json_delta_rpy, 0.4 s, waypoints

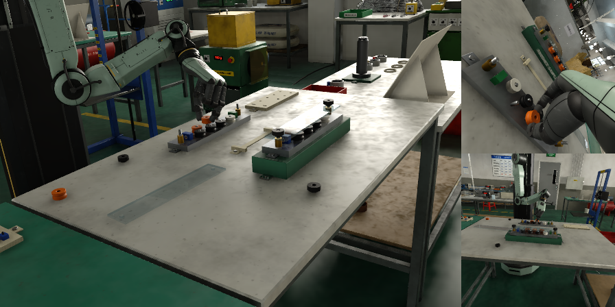R 368 264 51, 8 -34 -94, 99 11 5, 13, tips 19 32 149, 21 75 150, 8 54 75, -13 52 68. Base. Camera 1269 -639 435, -63 69 -37, 76 65 -6

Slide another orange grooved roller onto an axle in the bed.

{"arm": {"position": {"x": -0.1, "y": 0.0, "z": -2.7}, "grip": 0.00, "thumb": {"thumb_x": 1.5, "thumb_y": 10.2, "thumb_z": -2.0}, "index": {"index_x": 1.2, "index_y": -9.4, "index_z": -2.8}, "middle": {"middle_x": 0.0, "middle_y": 0.0, "middle_z": 0.3}, "ring": {"ring_x": 0.0, "ring_y": 0.0, "ring_z": 0.1}}, "base": {"forward": 0.1, "left": 0.0, "turn_left": 0.0}}
